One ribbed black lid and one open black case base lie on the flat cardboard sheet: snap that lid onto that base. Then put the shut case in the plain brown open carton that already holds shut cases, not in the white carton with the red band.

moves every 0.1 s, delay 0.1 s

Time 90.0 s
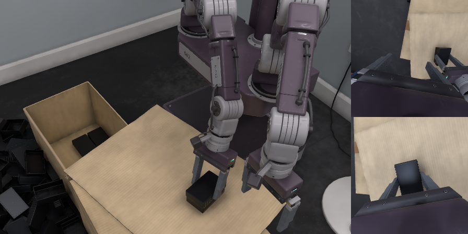C545 R522733411484595474427506568069e527626477 L551692371501600501445500584110e562593425

R501505501506499501500
R500504500
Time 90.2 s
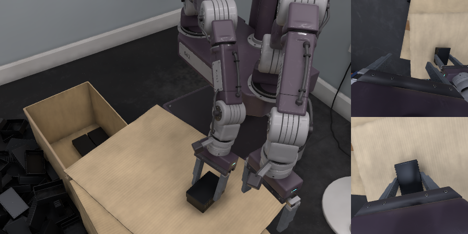C545 R522734411483596480426501567069e528630476 L551692371501600501445500584110e562593425

hold
hold
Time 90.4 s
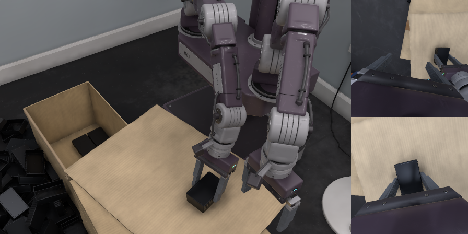C545 R522735411483597481426500567069e528632475 L551692371501600501445500584110e562593425

hold
R500502501
R500505502
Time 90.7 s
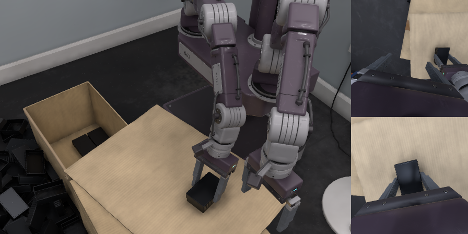C545 R522735411483597481426500567069e528632475 L551692371501600501445500584110e562593425

R500506501
R499506501
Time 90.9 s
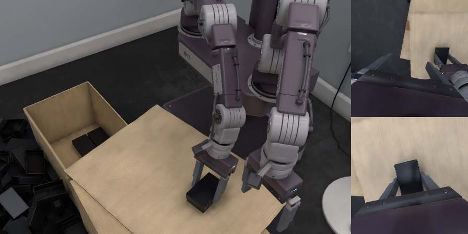C545 R522736411483597481426500567069e528632475 L551692371501600501445500584110e562593425

R499506501
R500505500
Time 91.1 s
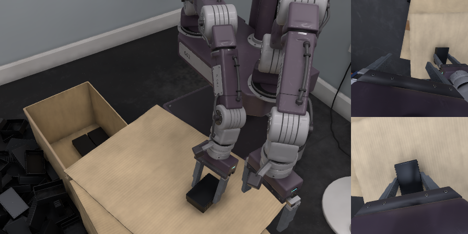C545 R522737411482597481426500567069e528633475 L551692371501600501445500584110e562593425

hold
hold
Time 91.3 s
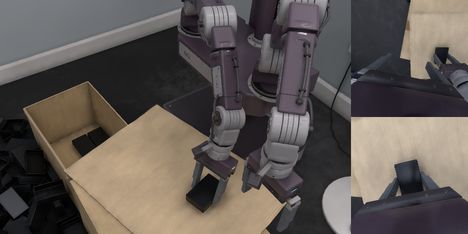C545 R522737411483597481426500567069e528634475 L551692371501600501445500584110e562593425

R499500500
R499495501
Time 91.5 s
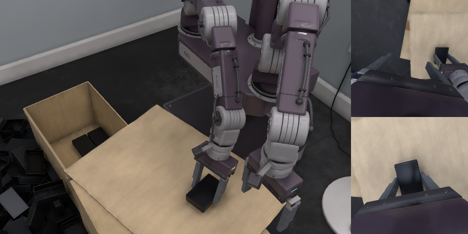C545 R522737411483597481426500567069e528634475 L551693371501600501445500584110e562593425

R500487501
R500479500
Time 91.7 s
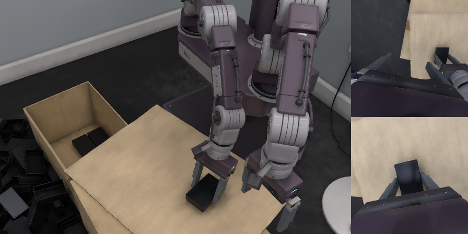C545 R522735411483597481426500567069e528632475 L551693371501600501445500584110e562593425

R500480501
R500485501
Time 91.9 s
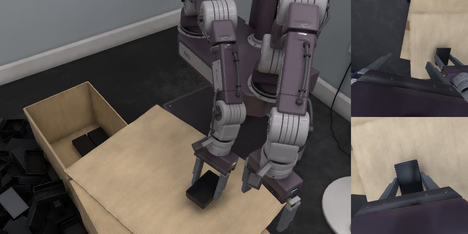C545 R522731411483597481426500567069e527629476 L551692371501600501445500584110e562593425

R500491501
hold
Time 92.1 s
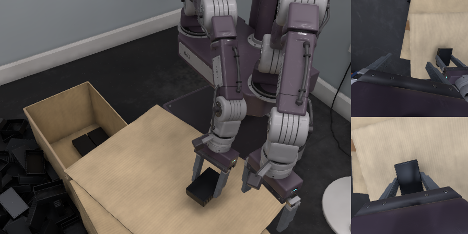C545 R522729411483597481426500567069e527628477 L551692371501600501445500584110e562593425

R500499500
hold
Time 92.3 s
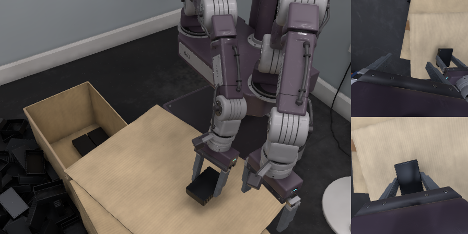C545 R522729411483597481426500567069e527627477 L551692371501600501445500584110e562593425

hold
R490498509500505500500
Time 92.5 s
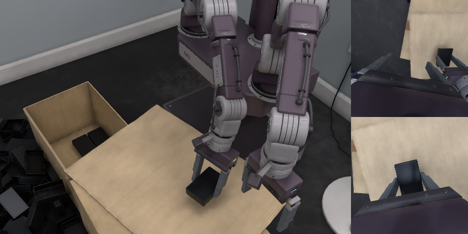C545 R522729411483597481426500567069e527628477 L551692371501600501445500584110e562593425

R479498519500510500500
R470498529500514500500
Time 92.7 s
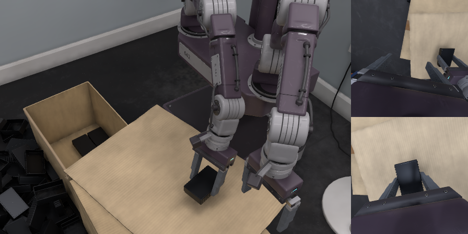C545 R519729413482597482429500571069e527626477 L551693371501600501445500584110e562593425

R464498536500517500500
R461498540500519501500
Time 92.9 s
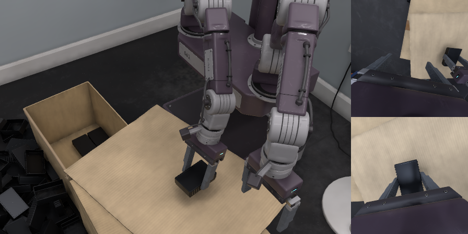C545 R512729420480597483437501578069e524622479 L551692371501600501445500584110e562593425

R461498540501520501500
R461497538501520500500
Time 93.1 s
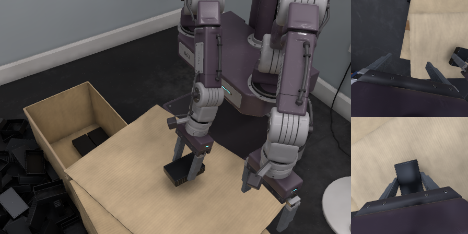C545 R504729428478597486449501586069e520617481 L551692371501600501445500584110e562593425

R461497537501520500500
R460498537501519501500
